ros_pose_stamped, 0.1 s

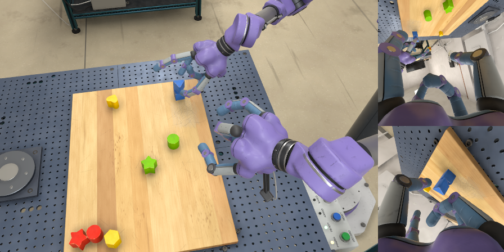R 584 -508 102, 54 -41 -73, 58 82 -2, 70, tips 0 -45 179, -26 0 113, 0 45 179, -109 0 179. L 756 -198 307, 6 -88 -47, 86 28 -42, 70, tips 0 45 178, 110 0 179, 0 -44 179, 26 0 114. Camera 1074 81 899, -39 -44 -81, -75 66 0
right_pose: {position: {x: 0.5845, y: -0.5082, z: 0.1024}, orientation: {x: 0.279, y: 0.889, z: -0.121, w: 0.344}}
right_gripper: {position: 0.0701}
right_thumb: {thumb_x: 0.0000, thumb_y: -0.0451, thumb_z: 0.1786}
right_index: {index_x: -0.0256, index_y: -0.0001, index_z: 0.1133}
right_middle: {middle_x: -0.0002, middle_y: 0.0446, middle_z: 0.1788}
right_ring: {ring_x: -0.1095, ring_y: 0.0000, ring_z: 0.1790}
left_pose: {position: {x: 0.7558, y: -0.1980, z: 0.3073}, orientation: {x: 0.414, y: 0.750, z: -0.435, w: 0.279}}
left_gripper: {position: 0.0698}
left_thumb: {thumb_x: 0.0000, thumb_y: 0.0450, thumb_z: 0.1784}
left_index: {index_x: 0.1098, index_y: 0.0000, index_z: 0.1788}
left_middle: {middle_x: 0.0001, middle_y: -0.0444, middle_z: 0.1788}
left_ring: {ring_x: 0.0262, ring_y: 0.0000, ring_z: 0.1139}

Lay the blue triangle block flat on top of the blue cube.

right_pose: {position: {x: 0.5753, y: -0.5019, z: 0.1440}, orientation: {x: 0.279, y: 0.889, z: -0.120, w: 0.341}}
right_gripper: {position: 0.0704}
right_thumb: {thumb_x: 0.0000, thumb_y: -0.0453, thumb_z: 0.1787}
right_index: {index_x: -0.0256, index_y: -0.0001, index_z: 0.1141}
right_middle: {middle_x: -0.0002, middle_y: 0.0449, middle_z: 0.1789}
right_ring: {ring_x: -0.1093, ring_y: -0.0001, ring_z: 0.1790}
left_pose: {position: {x: 0.7558, y: -0.1980, z: 0.3073}, orientation: {x: 0.414, y: 0.750, z: -0.434, w: 0.279}}
left_gripper: {position: 0.0697}
left_thumb: {thumb_x: 0.0000, thumb_y: 0.0446, thumb_z: 0.1782}
left_middle: {middle_x: 0.0001, middle_y: -0.0445, middle_z: 0.1789}
left_ring: {ring_x: 0.0262, ring_y: 0.0000, ring_z: 0.1136}
